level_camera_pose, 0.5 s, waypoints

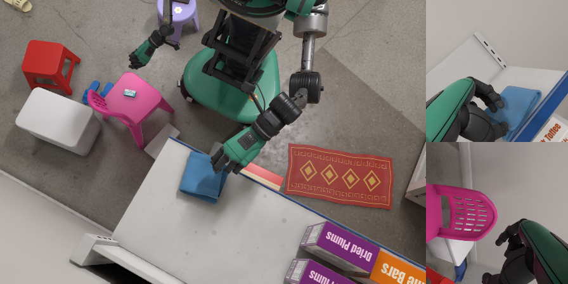R -333 1612 854, -77 61 17, -22 1 -98, 34, tips 15 13 125, 15 80 126, 7 43 74, -10 40 66, -21 39 60. L 44 1004 235, -32 91 -27, 70 42 57, 22, tips 15 -28 124, 24 -65 125, 6 -66 125, -10 -40 66, -21 -39 60. Camera 2189, 2 96 28, 100 -2 0
R417903463423561517478501402034t500500500i500500500m500500500r500500500l500500500 L511751309468591473570542557022t500500500i500500500m500500500r500500500l500500500

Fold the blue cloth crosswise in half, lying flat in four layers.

Ri500501500 L513753312461588473572547550022t499500500i500501500
